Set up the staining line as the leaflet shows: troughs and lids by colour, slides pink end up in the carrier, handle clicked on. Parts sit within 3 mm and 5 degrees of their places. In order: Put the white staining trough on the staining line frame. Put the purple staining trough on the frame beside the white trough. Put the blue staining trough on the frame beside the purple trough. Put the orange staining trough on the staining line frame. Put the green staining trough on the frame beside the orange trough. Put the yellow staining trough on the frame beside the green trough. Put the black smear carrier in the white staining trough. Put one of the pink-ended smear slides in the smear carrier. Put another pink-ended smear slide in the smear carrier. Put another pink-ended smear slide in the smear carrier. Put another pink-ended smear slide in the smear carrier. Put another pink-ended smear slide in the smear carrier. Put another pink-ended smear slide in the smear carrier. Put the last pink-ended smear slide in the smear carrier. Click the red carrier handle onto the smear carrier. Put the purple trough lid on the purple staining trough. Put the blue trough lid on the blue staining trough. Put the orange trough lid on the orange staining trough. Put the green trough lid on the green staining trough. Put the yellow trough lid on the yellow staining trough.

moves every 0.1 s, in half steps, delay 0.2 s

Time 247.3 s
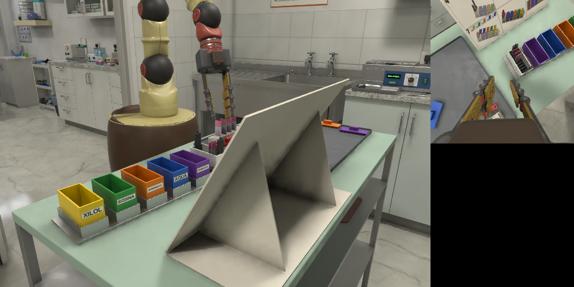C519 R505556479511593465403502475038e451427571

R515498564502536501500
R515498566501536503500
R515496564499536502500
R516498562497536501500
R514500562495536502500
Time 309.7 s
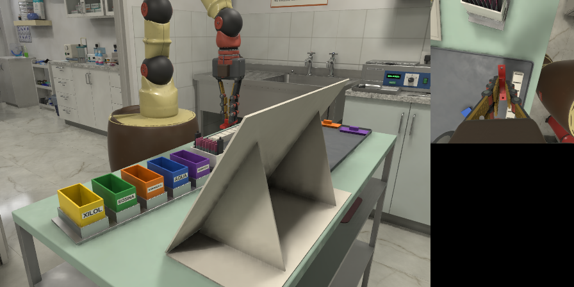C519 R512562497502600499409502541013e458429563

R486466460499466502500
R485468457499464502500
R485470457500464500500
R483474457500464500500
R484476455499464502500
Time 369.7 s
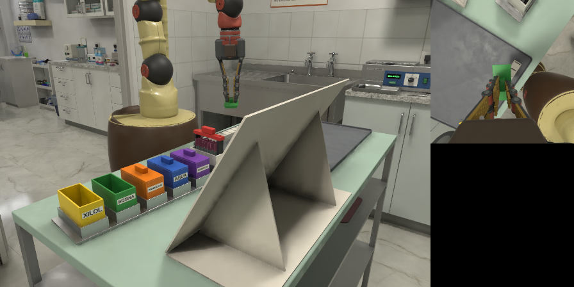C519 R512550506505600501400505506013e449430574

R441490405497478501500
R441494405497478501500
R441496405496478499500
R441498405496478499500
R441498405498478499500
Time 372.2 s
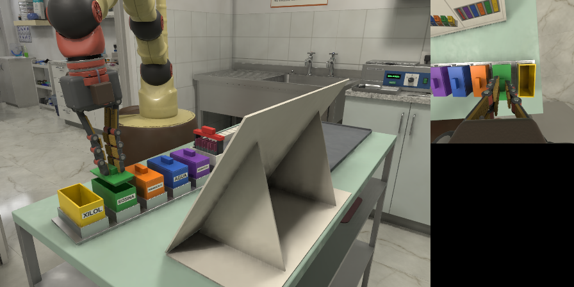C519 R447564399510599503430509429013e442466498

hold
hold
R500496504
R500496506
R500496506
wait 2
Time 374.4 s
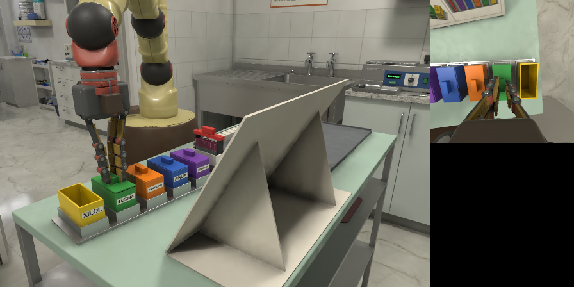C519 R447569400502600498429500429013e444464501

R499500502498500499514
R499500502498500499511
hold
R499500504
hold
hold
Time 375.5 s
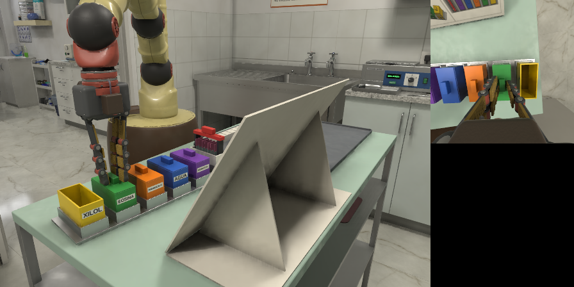C519 R447569400502600497429500429024e444464501

R529430546500502500506
R542432566
R551446578500504500500
R557460585502506501500
R558470588503506499500
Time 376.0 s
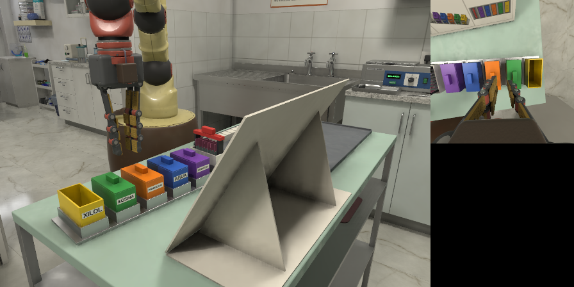C519 R456554413502600496428499431029e447452515

R560478588503506499500
R559482590503506499500
R560488593503506499500
R562494593503506499500
R563498592503506499500
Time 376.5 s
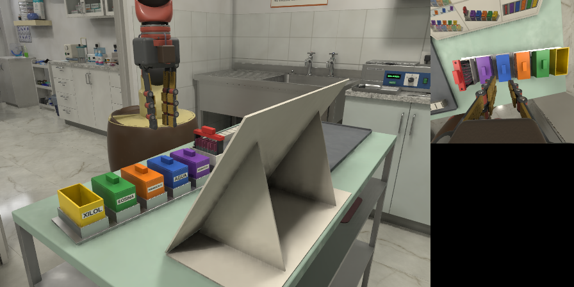C519 R472549436502600497424499435030e452441534

R561498591503506499500
R561496591503508499500
R560496593503506499500
R560498593503506499500
R561498591503506499500
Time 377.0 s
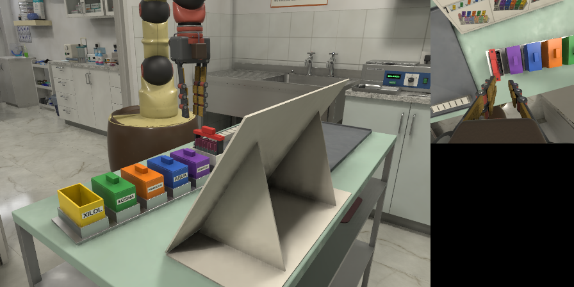C519 R489549460502600497420500439030e454435551

R563498592503506499500
R563498592503506499500
R561498591503508499500
R561498591503508499500
R561498591503506499500
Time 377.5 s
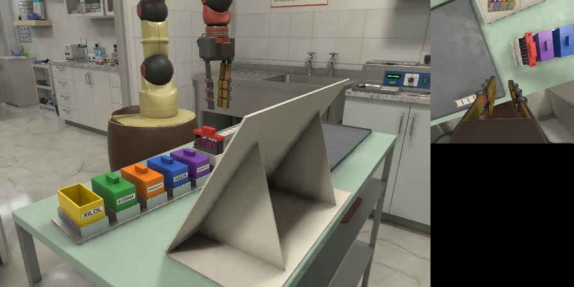C519 R506549485501600497417499445030e454432565

R561496591503506499500
R563496592501506496500
R563498592503506497500
R561498591503506499500
R561498589503506499500
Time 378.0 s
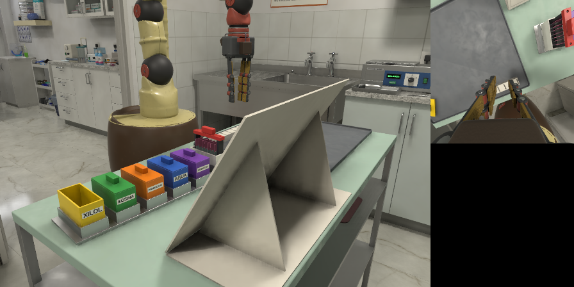C519 R523549509501600498414500449030e453431573

R561498589503506499500
R561498591503506499500
R563498592503506497500
R563500590503506497500
R562502589503506499500
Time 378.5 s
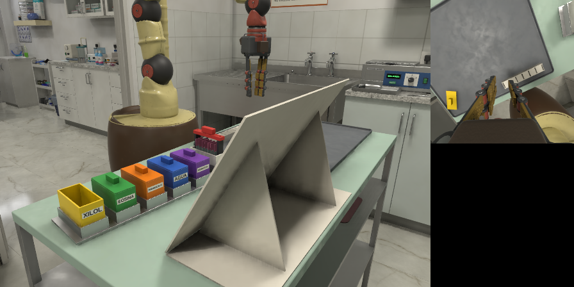C519 R539549533501600498411500454030e455431576

R561506589503506499500
R561512589503508497500
R560516586503508497500
R560520586503506499500
R560528586503506499500
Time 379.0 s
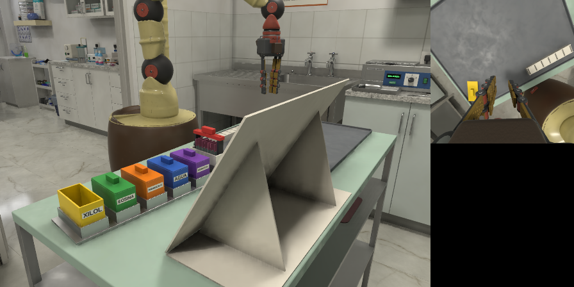C519 R556552557501600498408500460030e465433578

R557536583503506497500
R554544580503506497500
R547552570
R541558559503504499500
R528558539
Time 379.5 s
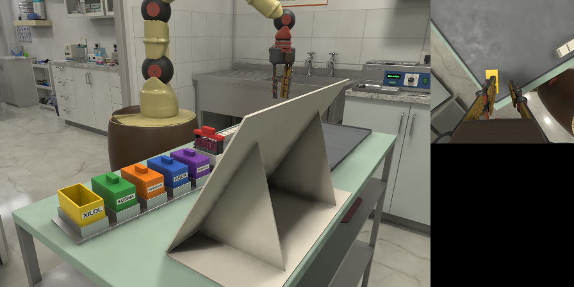C519 R571563579501600498406500465030e481438582

R515552521
R505536509
R501522503
R498510499
R498502499
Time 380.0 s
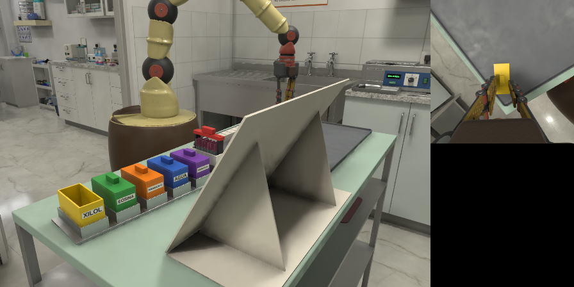C519 R576575585501600499406500466030e490443584

hold
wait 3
R497498497
R496498494
hold
hold
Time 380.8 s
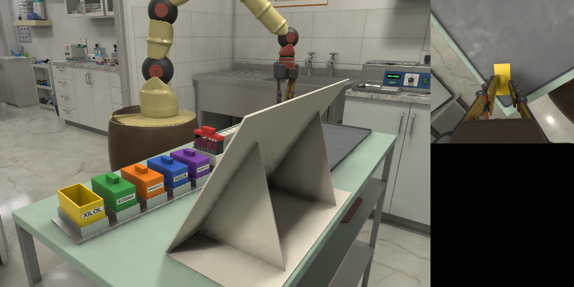C519 R576576585501600499406501466030e491443584

hold
R496504500
R495514502501502498500
R497524503
R497526501
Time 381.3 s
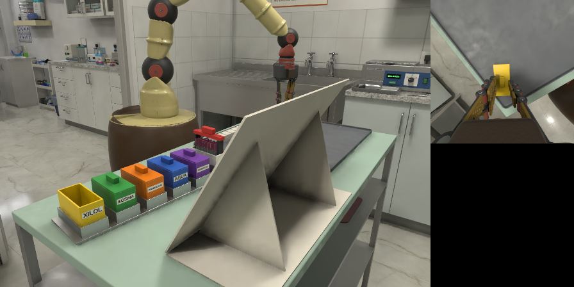C519 R575578585501600499406501466030e491444584

R498520499
R498510499
R496502499
hold
hold
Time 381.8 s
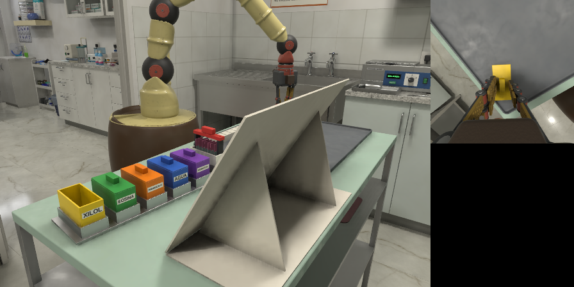C519 R575583585501600499406501467030e494445584

R498496499500500500477
hold
hold
Re515500500
hold
hold
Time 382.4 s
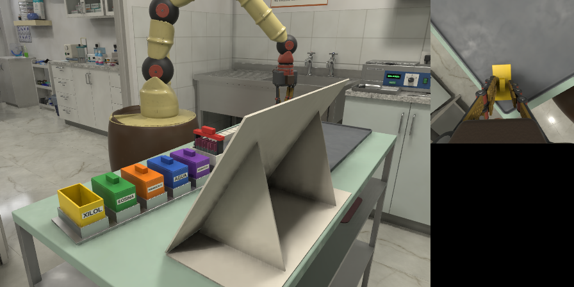C519 R575583585501600499406501467028e494445584

R496498499
hold
hold
hold
R496482499
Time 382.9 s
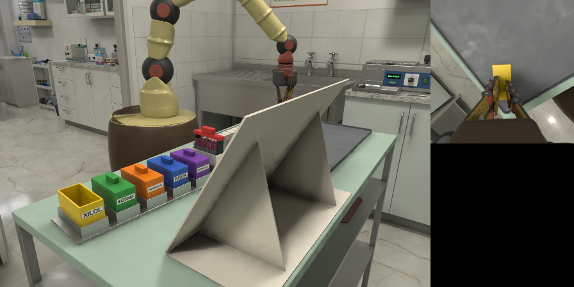C519 R575583585501600499406501467013e494445584

R495464496
R486436481
R475418466
R461414446502498501500
R450426431502496501500
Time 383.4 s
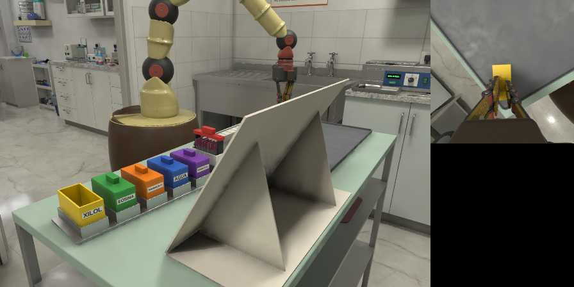C519 R573574583502600499406502467013e486440582

R445438422500494500500
R442446419498494499500
R439454415497494501500
R436460412499494502500
R435466410499494502500
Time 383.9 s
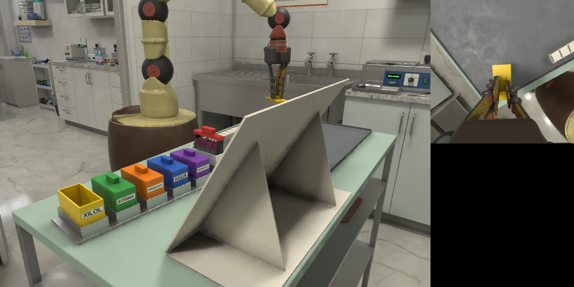C519 R560556564503600501407504462013e467433578

R435472410498494499500
R433476409498494499500
R433478409497494501500
R434484407497494501500
R434488407497494501500
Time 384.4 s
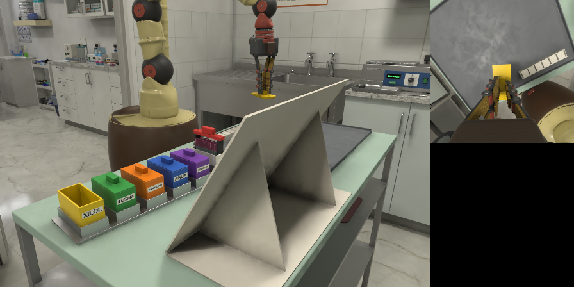C519 R543549540505600502410505457013e454431577

R434492407497494501500
R434494407497494501500
R432496406498494499500
R431496408498494499500
R431498408497494501500
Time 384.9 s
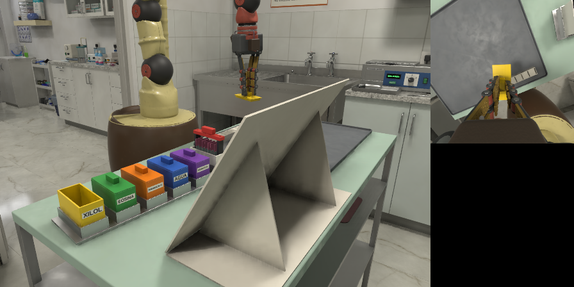C519 R526547515505600502412505452013e451431575

R433498409497494501500
R434500407499494502500
R434498407497494501500
R433498409497494501500
R433498409498494499500
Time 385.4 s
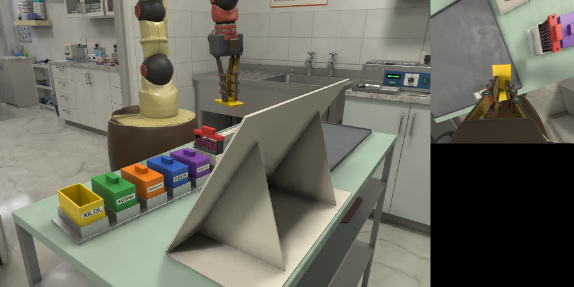C519 R508547490506600502416506447013e452432566

R433498409498494499500
R433498409497494501500
R433498409497494501500
R433498409498494499500
R433498409498494499500
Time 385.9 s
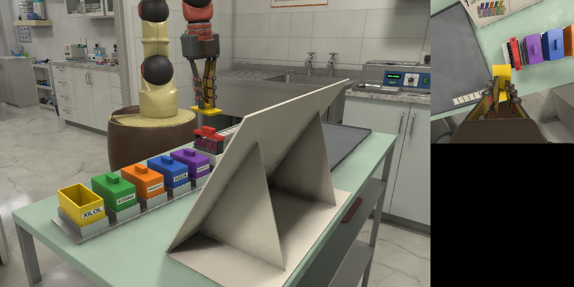C519 R490547465507600502419507442013e453435552

R433498409497494501500
R435498410497494501500
R435498410498494499500
R433498409498494499500
R433498409498494499500
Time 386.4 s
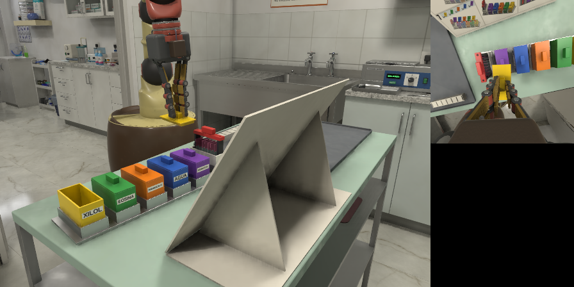C519 R473547441508600503423508437013e450441533

R433498409496494499500
R432498411
R434502411498494499500
R434504411498494499500
R436514412498494499500
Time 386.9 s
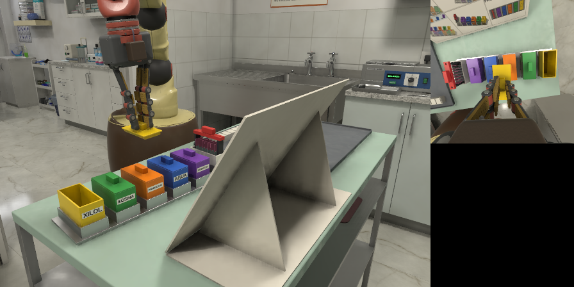C519 R455547416510599503426509433013e444452513

R437522415
R441534421497496501500
R448542430
R463550451496498499500
R478548474
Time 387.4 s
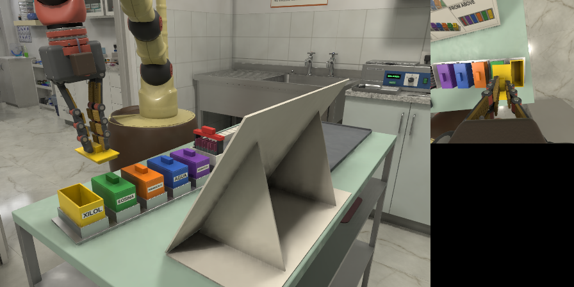C519 R439553392510599504430510430013e437473493

R490536492497500501500
R497522501
R501510503
hold
hold
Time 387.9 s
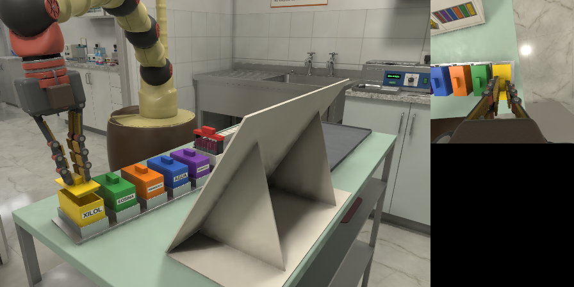C519 R435564387510599503430509429013e436478489

hold
R499496504
hold
R499496508
hold
R500494506
hold
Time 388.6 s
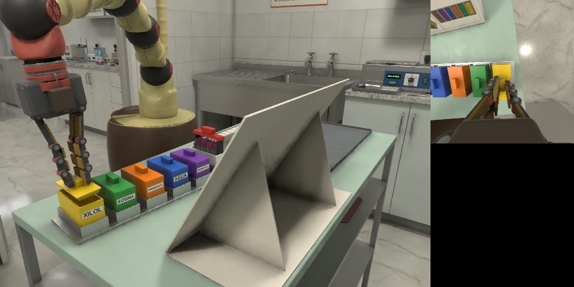C519 R435564387510599502430509429013e436478490

hold
R499498504
R499504504499500497500
R498510506497498497500
R498510506
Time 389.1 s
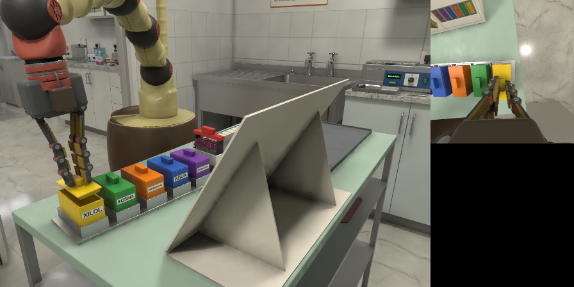C519 R435564387510599502430509429013e435478490

R499506504
R497502503
R495500502
R494498504
R496498505499500504500
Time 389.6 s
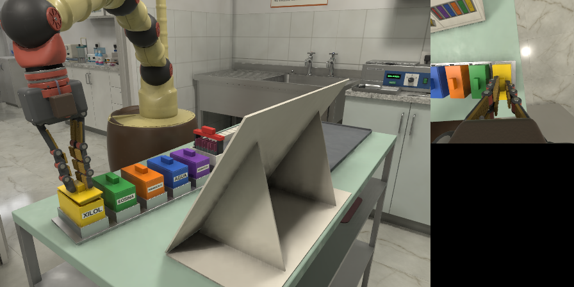C519 R434567387511599502430509429013e435478490

R499500504496500509500
R502502505495500513500
R504506506496500511500
R505506504497500507500
R501504503
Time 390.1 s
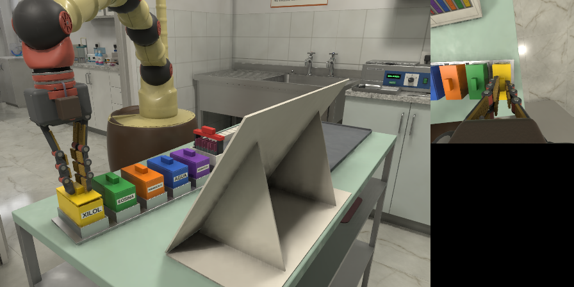C519 R435569388504600499430502429013e438475492

hold
hold
R499502504499500497514
R500502504499500497511
hold
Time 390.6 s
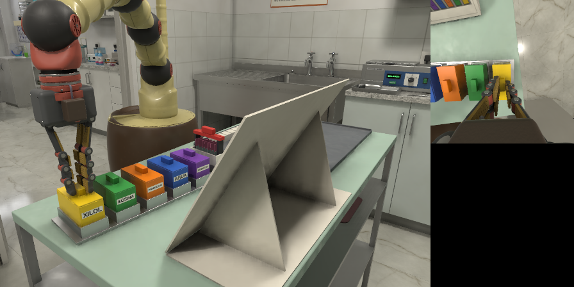C519 R435569388502600499430500429013e438476491

hold
hold
hold
R499500504500500500500
hold
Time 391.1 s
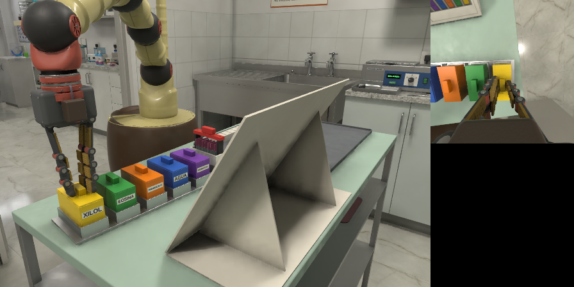C519 R435569388503600498430501429023e438475492

hold
hold
R497486503
R497468503500500500536
R493438506
R490416513
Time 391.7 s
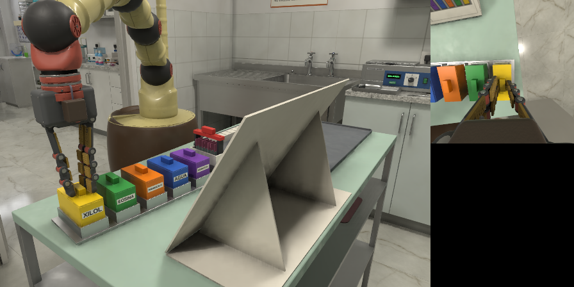C519 R435568388502600499430501429024e438475492

R480402522
R471402529
R462414536
R457430543
R456452545
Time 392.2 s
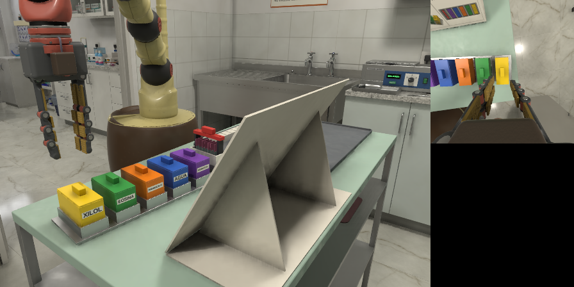C519 R430546393502600498430500429048e436464500

R460474542
R469496535
R477512525
R488518515
R495514507
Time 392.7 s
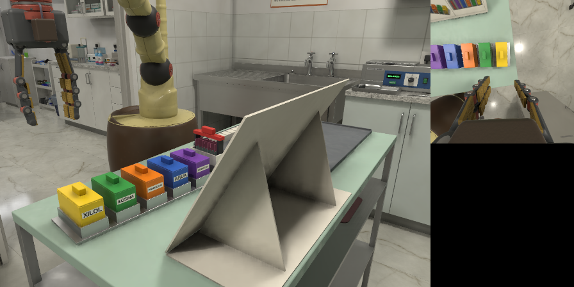C519 R420538403502600498430500429060e432457508

R498506506
hold
hold
hold
hold
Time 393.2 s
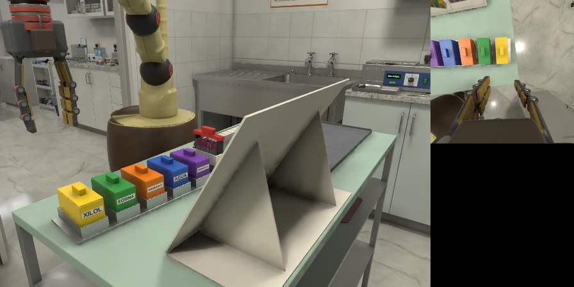C519 R419542404502600498430500429061e432457508

hold
hold
hold
hold
hold
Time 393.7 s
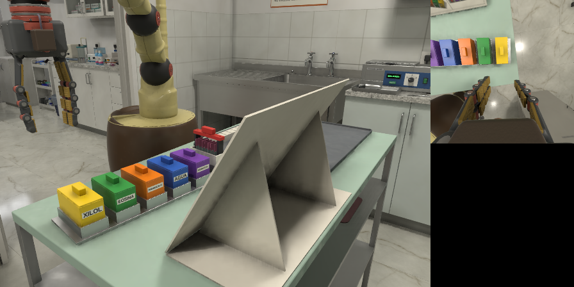C519 R419542404502600499430501429061e432457508

hold
hold
hold
hold
hold
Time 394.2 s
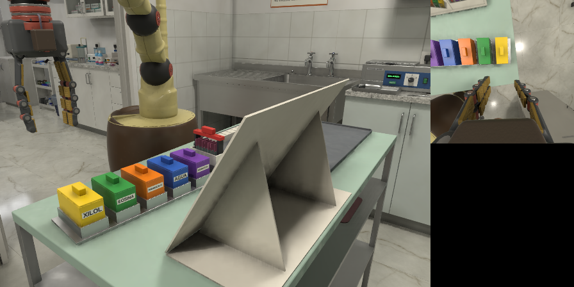C519 R419542404502600499430501429061e432457508

done
